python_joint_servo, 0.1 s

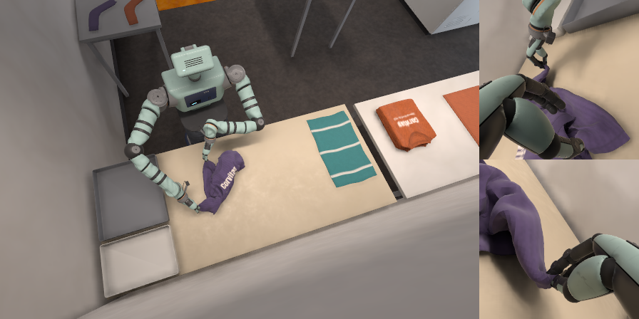R joints 85 61 -105 79 -142 7 -117, 651 -259 44, 23 11 -97, 88 39 25, 0, tips 10 43 100, 19 46 105, 3 44 103. L joints 71 21 -60 118 73 -112 96, 390 -86 140, 1 -1 -100, -80 60 -2, 44, tips 13 -13 105, 18 -68 106, 4 -72 105. Torso joints 230. Base. Camera 911 -134 1430, -30 16 -94, 39 92 3
right.servo_j([1.477, 1.071, -1.833, 1.374, -2.474, 0.125, -2.033])
right.gripper.move(0.000)
right.move_thumb(0.010, 0.043, 0.100)
right.move_index(0.019, 0.046, 0.105)
right.move_middle(0.003, 0.044, 0.103)
left.servo_j([1.232, 0.363, -1.042, 2.066, 1.280, -1.956, 1.676])
left.gripper.move(0.044)
left.move_thumb(0.013, -0.013, 0.105)
left.move_index(0.018, -0.068, 0.106)
left.move_middle(0.004, -0.072, 0.105)
torso.move(0.230)
base.move(0.000, 0.000, 0.000)

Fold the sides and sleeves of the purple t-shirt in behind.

right.servo_j([1.477, 1.070, -1.833, 1.375, -2.475, 0.128, -2.034])
right.move_thumb(0.016, 0.065, 0.087)
right.move_index(0.016, 0.025, 0.093)
right.move_middle(0.004, 0.036, 0.099)
left.servo_j([1.223, 0.311, -1.078, 2.012, 1.236, -1.947, 1.692])
left.gripper.move(0.052)
left.move_thumb(0.013, -0.007, 0.105)
left.move_index(0.018, -0.072, 0.105)
left.move_middle(0.003, -0.072, 0.105)
